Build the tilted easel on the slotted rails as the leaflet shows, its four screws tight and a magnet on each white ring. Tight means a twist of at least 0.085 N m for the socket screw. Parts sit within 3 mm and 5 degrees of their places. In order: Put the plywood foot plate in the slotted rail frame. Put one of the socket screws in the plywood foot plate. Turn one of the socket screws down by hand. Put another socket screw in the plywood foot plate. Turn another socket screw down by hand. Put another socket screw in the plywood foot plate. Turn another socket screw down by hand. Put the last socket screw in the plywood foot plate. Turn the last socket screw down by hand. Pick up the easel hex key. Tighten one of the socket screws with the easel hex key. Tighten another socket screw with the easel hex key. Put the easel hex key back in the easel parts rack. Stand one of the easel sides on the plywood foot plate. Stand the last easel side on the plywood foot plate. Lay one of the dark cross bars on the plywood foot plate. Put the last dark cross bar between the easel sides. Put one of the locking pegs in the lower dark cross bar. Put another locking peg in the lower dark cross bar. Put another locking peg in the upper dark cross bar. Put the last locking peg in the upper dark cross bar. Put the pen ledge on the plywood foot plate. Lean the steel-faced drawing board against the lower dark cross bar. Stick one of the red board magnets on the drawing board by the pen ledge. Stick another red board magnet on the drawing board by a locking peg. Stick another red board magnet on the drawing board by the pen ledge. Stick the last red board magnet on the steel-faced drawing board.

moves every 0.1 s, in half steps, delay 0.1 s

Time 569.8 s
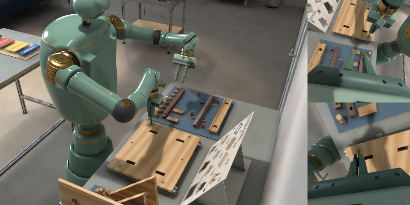C534 R502737566503600501588498453005e475679497 L535707601473576441409500542024e508686688

R498506501
hold
hold
hold
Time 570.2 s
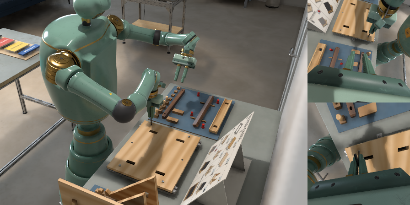C534 R502738566503600501588497453005e475679498 L535707601473576441409500542024e508686688

R499504498
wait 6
R500506500
hold
R499506498500508500500
R499508498500520500500
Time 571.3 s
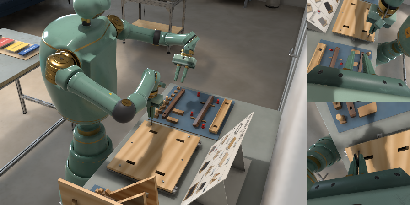C534 R502738566503600501588498453005e475680498 L535707601473576441409500542024e508686688

R499506498500530500500
R499508498500534500500
R499508498500536500500
R499506498498536501500
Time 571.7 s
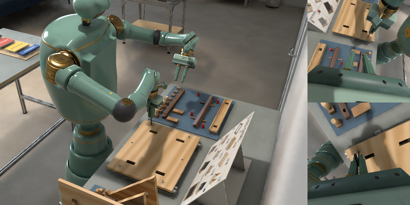C534 R502738566504600501578498438005e476678497 L535707601473576441409500542024e508686688

R499506498498536501500
R499508498498534501500
R498508497500534500500
R499508498500536500500
